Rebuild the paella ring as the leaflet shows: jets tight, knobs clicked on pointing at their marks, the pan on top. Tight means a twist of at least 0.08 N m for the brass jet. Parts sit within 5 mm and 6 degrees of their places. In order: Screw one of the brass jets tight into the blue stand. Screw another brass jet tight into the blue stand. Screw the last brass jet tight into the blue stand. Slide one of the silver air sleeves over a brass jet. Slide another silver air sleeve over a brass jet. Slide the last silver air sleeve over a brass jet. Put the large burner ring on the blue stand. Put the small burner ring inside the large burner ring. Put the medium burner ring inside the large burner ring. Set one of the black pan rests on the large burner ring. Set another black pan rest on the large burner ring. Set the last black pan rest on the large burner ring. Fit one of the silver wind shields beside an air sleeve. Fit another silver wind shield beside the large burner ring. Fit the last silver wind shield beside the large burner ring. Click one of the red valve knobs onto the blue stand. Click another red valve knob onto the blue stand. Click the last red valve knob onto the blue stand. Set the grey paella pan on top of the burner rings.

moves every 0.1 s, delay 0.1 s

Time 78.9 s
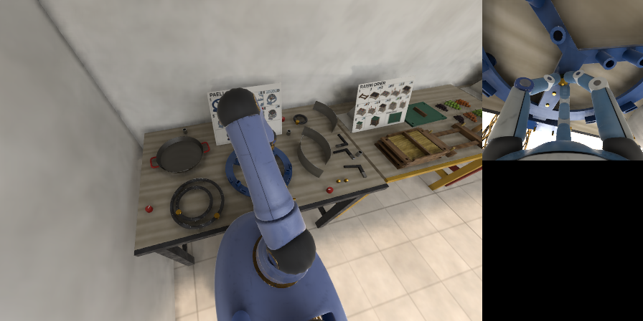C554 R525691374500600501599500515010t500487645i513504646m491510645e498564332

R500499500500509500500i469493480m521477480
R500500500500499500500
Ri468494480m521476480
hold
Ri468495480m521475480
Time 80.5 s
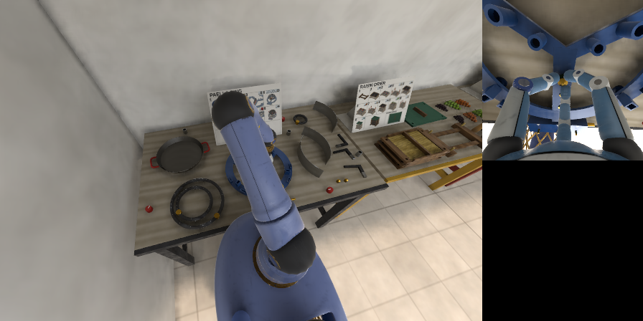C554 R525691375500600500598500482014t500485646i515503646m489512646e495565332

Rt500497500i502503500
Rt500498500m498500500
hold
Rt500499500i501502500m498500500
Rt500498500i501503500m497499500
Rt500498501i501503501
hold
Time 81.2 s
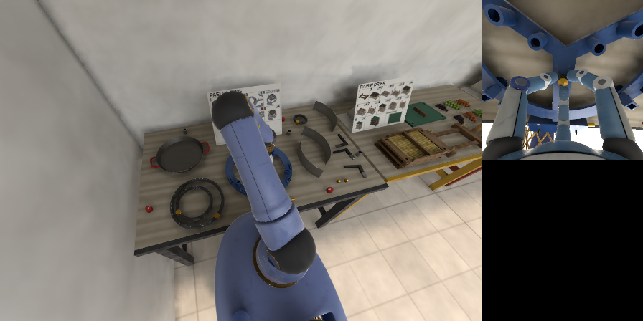C554 R525691375500600500598500482021t500482646i517508646m485511646e495565332

hold
R501495499500499500500
R504490498500497500500m499499500
R514486494500492500500
R526483489500485500500t500497500i502502500m497501500
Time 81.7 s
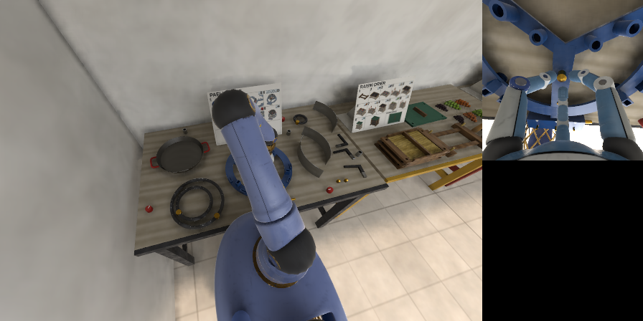C554 R527688374500600501599500486024t500480647i518510647m483510646e496564331

R539486483500476500500
R549490480500470500500
R555491480499467500500t500499500
R557492481499466500500
R558495483500465500500e543495501
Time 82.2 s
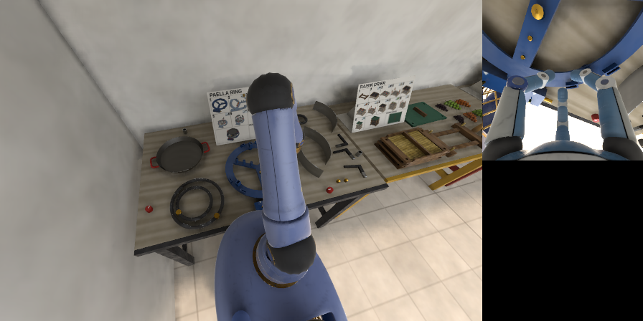C554 R551681364499600501593500537029t500477647i520512647m480511646e515554329

R558497487500465499500e542499502
R558499491500465499500e544502501
R558500494500465499500
R558501499500465499500
R559503503500465500500
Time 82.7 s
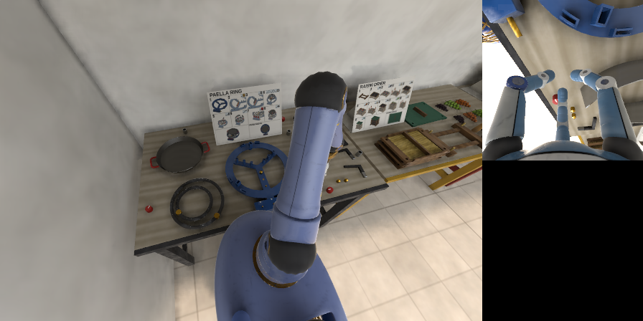C554 R583680358499600501550500587029t500477647i520512647m480511646e540553330

R559505507500465500500
R558507509500466499500
R553510509500469499500
R548513509501472499500
R538515507501478499500
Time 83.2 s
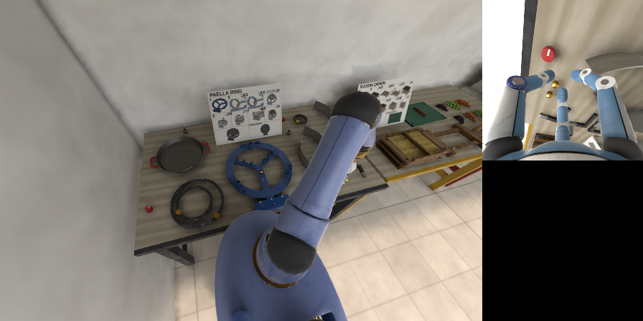C554 R617685362499600499483500599029t500477647i520512647m480511646e568568331

R528516505501484499500
R516513504501490500500
R508509503501495500500
R503504502501498499500
hold
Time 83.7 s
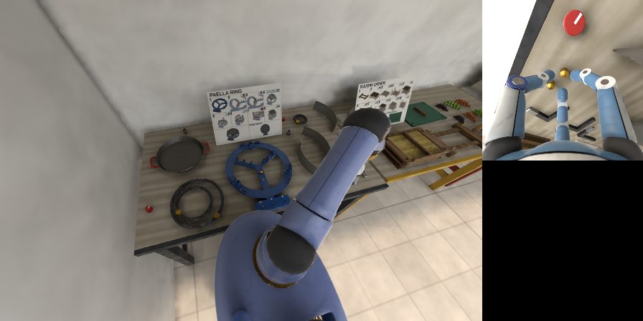C554 R626691363499600500466500594029t500477647i520512647m480511646e575576331

hold
hold
R498502500
R497506501
R498511502
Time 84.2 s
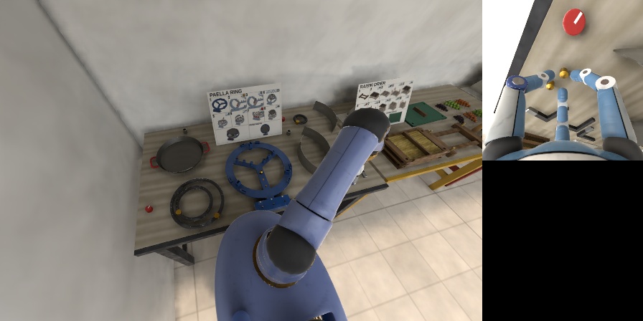C554 R626692364499600500466500594029t500477647i520512647m480511646e575575331

R499515502
R499513501
R500508500
R500503500
R500501500
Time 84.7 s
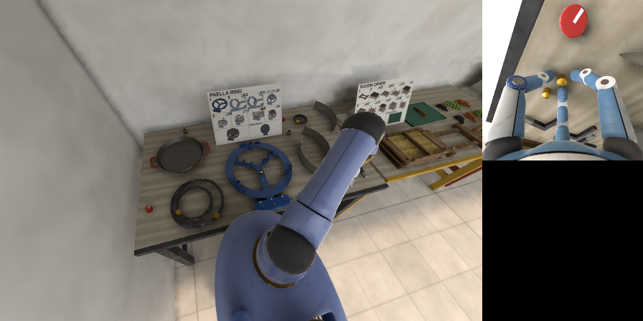C554 R625698364499600500466500594029t500477647i520512647m480511646e576579332

hold
Rt500503500i497498500m502499500
Rt500505500i495497500m504498500
Rt500505500
Rt500505500i495497500m504498500
Rt500505500i495497500m504498500
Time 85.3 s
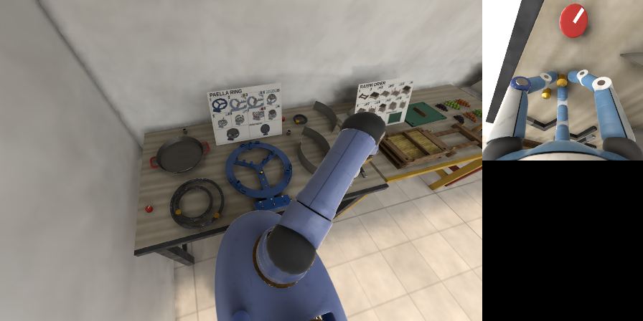C554 R625698364499600500466500594020t500482647i515509647m484510646e576580332

Rt500505500i495497500m504498500
Rt500505500i495497499m504498500
Rt500502499i497498498m501499499
Rt500506497i491495495m507496496
Rt500511494i485491491m513492492
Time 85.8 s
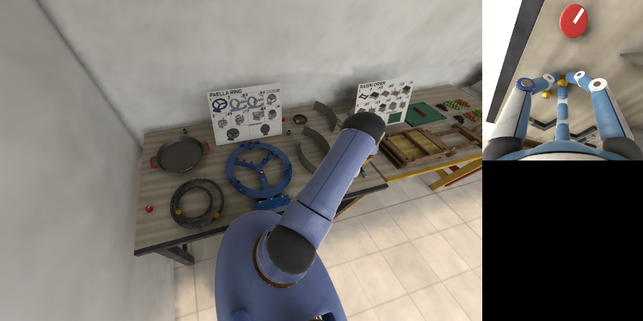C554 R625698364499600500466500594014t500486647i512508647m486508647e576579332

Rt500514492i483489489m516491490
Rt500513493m516491491
hold
Ri484490490
Rt500508496i489493493m511494494
R500499500
R498495499500498499500
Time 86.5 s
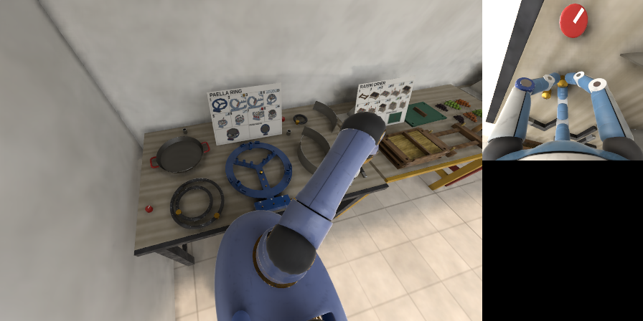C554 R625698364499600500466500594011t500487646i511507647m487508646e576579332

R494490498500495499500e492489500
R484483496500489500500e488480496
R474479493500482501500e486471491
R461478489500473500500t500510495i488492493
R452480487500466500500t500511495i486491492m513493493
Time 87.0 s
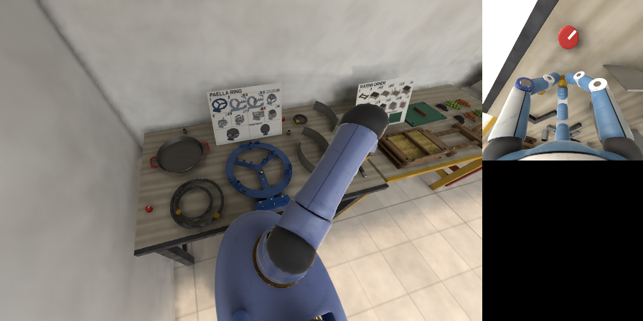C554 R616690361500600501446499584012t500487646i511507646m487508646e569566329

R447482486499462501500t500512494i485491491m515492492
R446484486499460501500t500513493i484490490m516491491
R446487489499460500500
R446490492499461500500
R445492496499461501500
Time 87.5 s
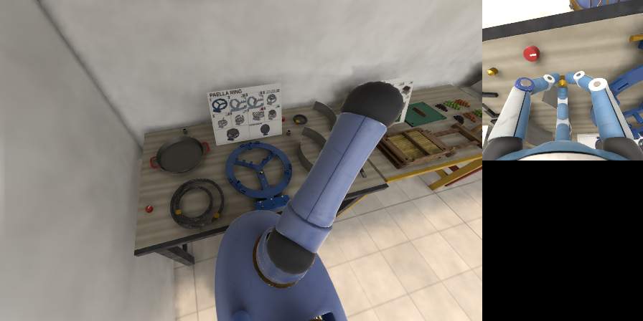C554 R591682355501600501406500533011t500487646i511507646m487508646e560552321

R444494499499461501500
R445497502499461501500
R447500506499461500500
R447504511499460500500
R446508514500461501500
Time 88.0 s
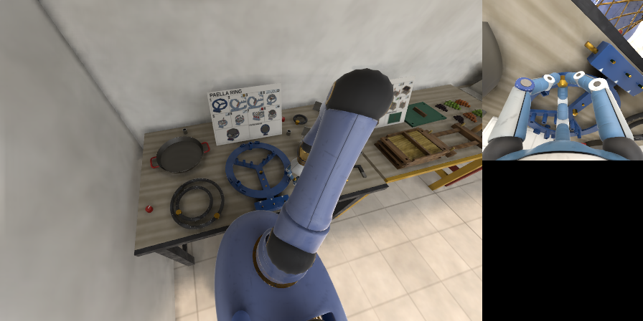C554 R561680355501600500409500459011t500487646i511506646m487508646e548546318

R449510514500464501500e481507515
R454509513500468501500
R462510511500474501500
R471512508500480500500
R481510505500487500500
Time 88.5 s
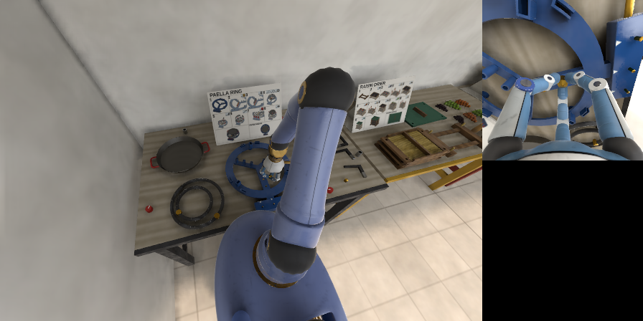C554 R535685363500600499452500412011t500487646i511506646m487508646e539550326

R489506502500493501500t500508496i488494494m511493494
R496502501501497501500
hold
hold
hold
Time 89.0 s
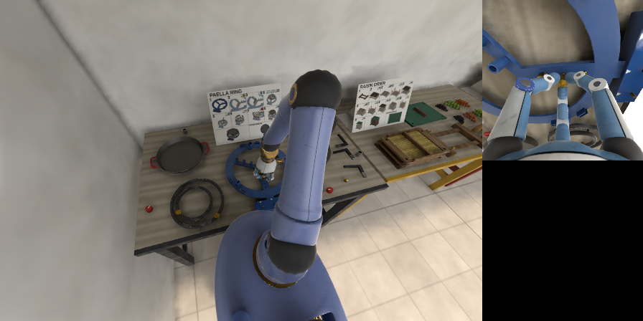C554 R529688365500600500465500406011t500487646i511507647m487508646e536552329

R500501500
R500503499
R501505499
R501505499
R500505500
R500505500
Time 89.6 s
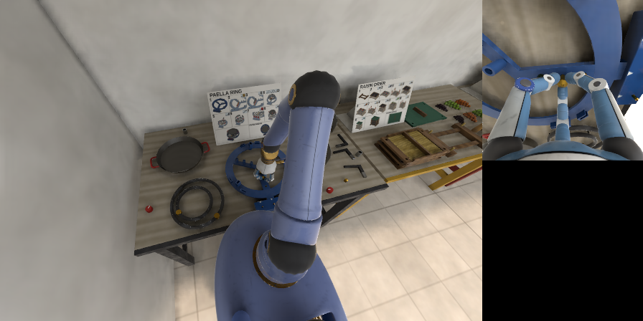C554 R529690364500600500465500406011t500487646i511507647m487508646e536553330

R500504500
R500502500t500510495i487493492m512493493
R500500500t500511494i485492491m514492492
hold
Ri485493492
Rt500511495
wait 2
R500500500500514500500t500509496i488494494m511494494
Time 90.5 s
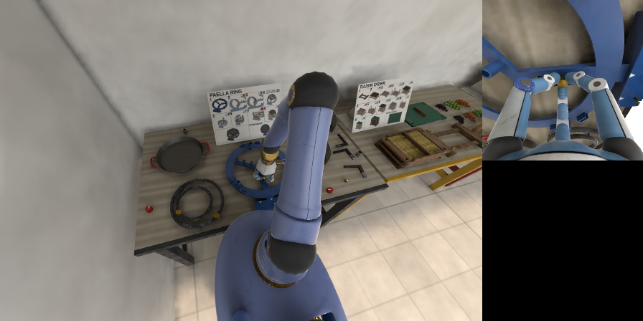C554 R529691364500600500465500406011t500487646i511507647m487507646e536554331

R499500500500531500500
R499500500500544500500i487494493m512493494
R499500499500553500500t500511495i485493492m513492493
R499499499500557500500t500512494i484492490m515491491
R499499500500557500500i483492490
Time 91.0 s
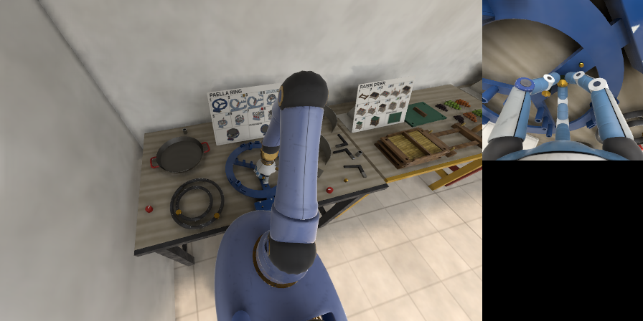C554 R529691363500600500406500465011t500486646i511506647m487507646e529554331

R499499500499557500500t500513493
R499499500500557500500e479501500
R499499500500556500500
R499499500500557500500
R499499500500557500500
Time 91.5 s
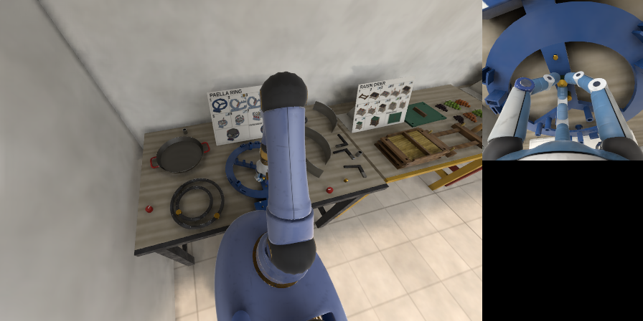C554 R528691363499600500419500559011t500487646i511506647m487507646e521554331

R499499500500557500500
R500499500500556500500
R500499500500557500500
R500499499500557500500e477506498
R500499500500556500500
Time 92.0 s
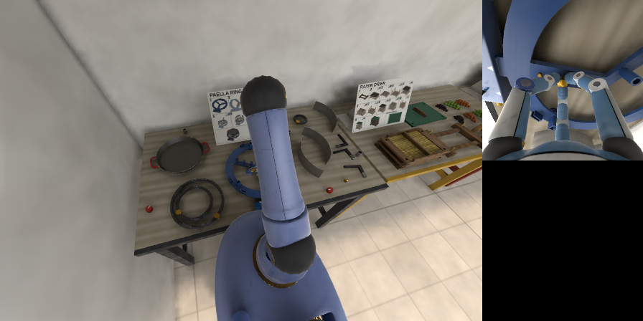C554 R527691363499600500527500596011t500487646i511507647m487508646e508557330

R500499500500557500500
R500499500500557500500m516490490
R500499499500557500500
R500499499500556500500
R500500499500557500500e477511498
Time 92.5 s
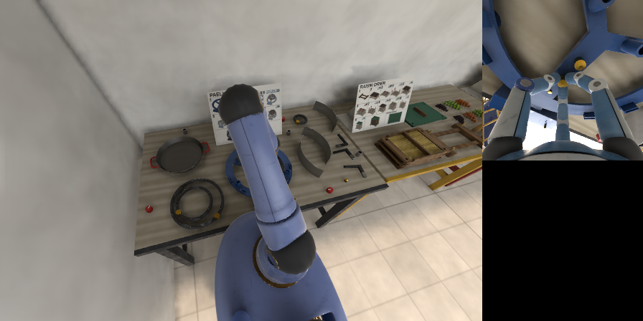C554 R527691365500600501595500530011t500487646i511507647m487508646e500560330

R500500499499558500500
R500499499499557500500
R500499498500555499500
R500499498500547499500
R500500498500536500500t500509496i487494493m512492493
